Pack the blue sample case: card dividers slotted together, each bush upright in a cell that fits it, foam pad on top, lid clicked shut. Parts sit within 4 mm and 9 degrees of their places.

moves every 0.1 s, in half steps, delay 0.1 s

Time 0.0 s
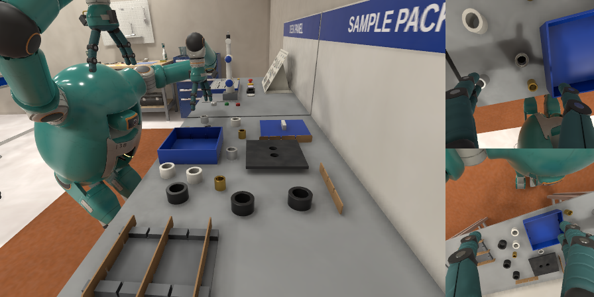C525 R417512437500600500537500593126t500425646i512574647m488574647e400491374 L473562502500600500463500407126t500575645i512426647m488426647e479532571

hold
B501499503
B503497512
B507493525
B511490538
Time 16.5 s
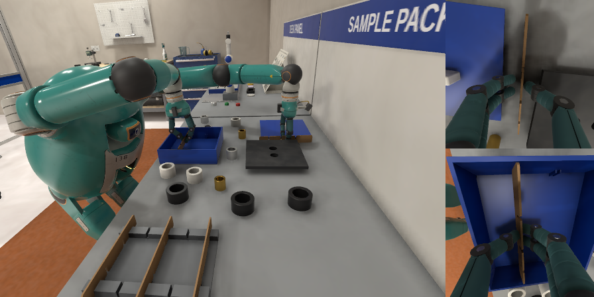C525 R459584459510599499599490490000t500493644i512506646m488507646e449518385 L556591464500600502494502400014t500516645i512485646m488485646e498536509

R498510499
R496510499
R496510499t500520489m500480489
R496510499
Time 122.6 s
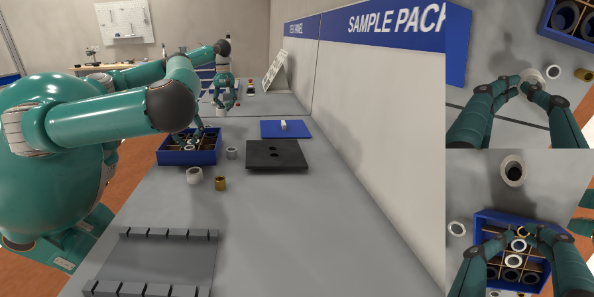C525 R467575423499600500401499488017t500482645i512516646m488517647e471525349 L494569500502600496401501487000t500509644i512494646m488492646e434528544

R504514399498538499500 L414506412492512501500
R503510424499528502500 L416506414492514501500
R504504451500516500500 L416504414493514499500
R502502476500508500500 L414504412493514499500
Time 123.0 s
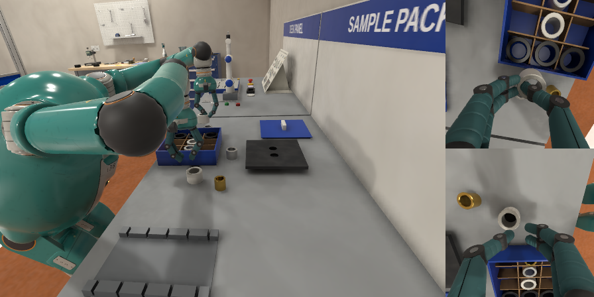C525 R467577406500600500400500509017t500482645i512516646m488517647e463525331 L476570481503600491400502497000t500509644i512494646m488492646e433529546

L416504414493514499500
L421504420493512499500
L430502428494510500500e522496477
L449502446496508502500e519492477
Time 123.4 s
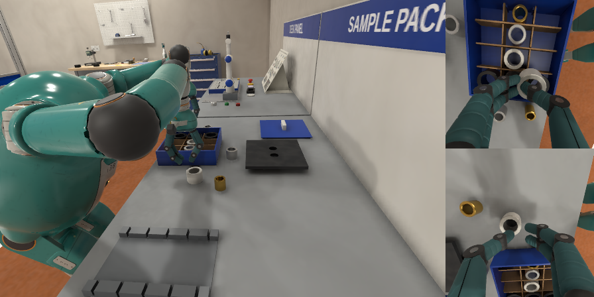C525 R468577405500600500401500510017t500482645i512516646m488517647e463526331 L459571464503599487400504506000t500509644i512494646m488492646e437529541

L467500464497506500500
L483500483
hold
L500500500
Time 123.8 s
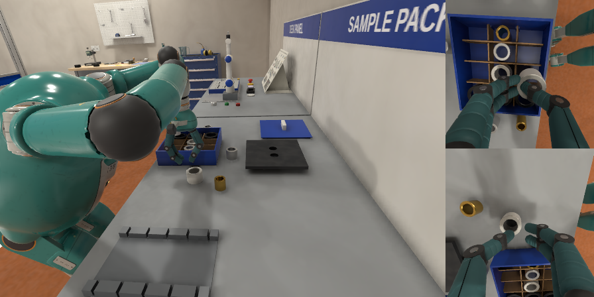C525 R468577405500600500401500510017t500482645i512516646m488517647e463526331 L454571459503599486400504508000t500509644i512494646m488492646e439528539

L500500500499500502500
L500500500
hold
hold
R500506500t500502500i500499500m500498499 L501514498503500497500
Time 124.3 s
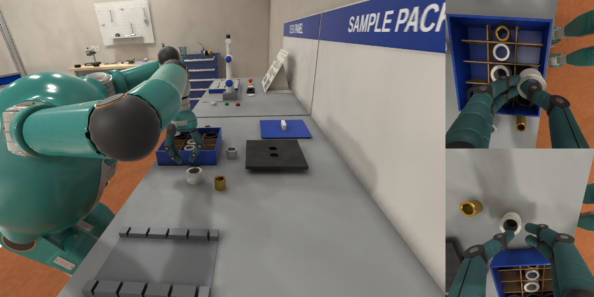C525 R467577405500600500401500510017t500482645i512516646m488517647e463526331 L454571459502599485400503508000t500509644i512494646m488492646e439529539

R500512500t500505498i500497499m500495498 L503530497502500494500
R500518500t500501500i500499500m500498500 L501534498
R501518498t500499501m500501501 L500526500501500498500
R501518498i500501501m500502501 L500518500
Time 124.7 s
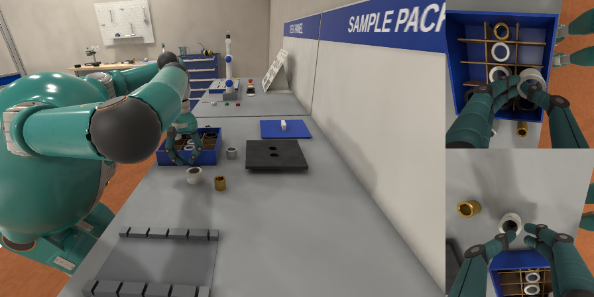C525 R468580405500600500401500510012t500485645i512515646m488514646e463527330 L454576459505599486401506508000t500509644i512494646m488492646e439532539

R500516500 L500512500
R500514500 L500508506
R500512500 L501506508
R500512500 L500508503506500500500
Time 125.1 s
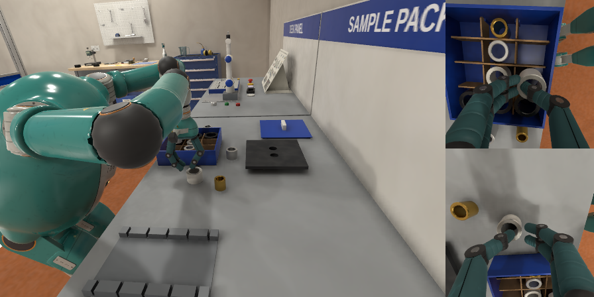C525 R468583405500600500401500510015t500483646i512516647m488515647e463529330 L454579459505599487401506508000t500509644i512494646m488492646e439533540

R500512500e500500503 L498514496513500498500
R500512500e500498503 L496518492515498489500
R500512500 L491520492512498479500t500477487i500518490m500521489
R499510502 L490518494510500479500
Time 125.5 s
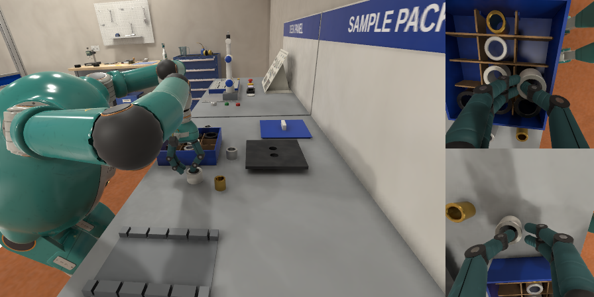C525 R468586405500600500401500510015t500483646i512516647m488515647e463529330 L454582459511599495401511508000t500509644i512494646m488492646e442533535

R500508500 L492516494509500484500
R500504500 L495508496506500490500
hold
hold
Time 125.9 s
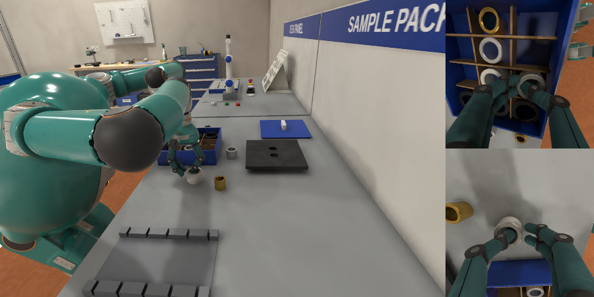C525 R468587405500600500401500510015t500483646i512516647m488515647e463530330 L453585458521598500403521509000t500509644i512494646m488492646e444533532

L500500500
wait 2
Rt500505500i500495500m500496500 Lt500482491i500514493m500516492
Rm500495500 Lt500494498i500505498m500506498
Rt500506500i500494500m500495500 Lt500501500i500499500m500499500
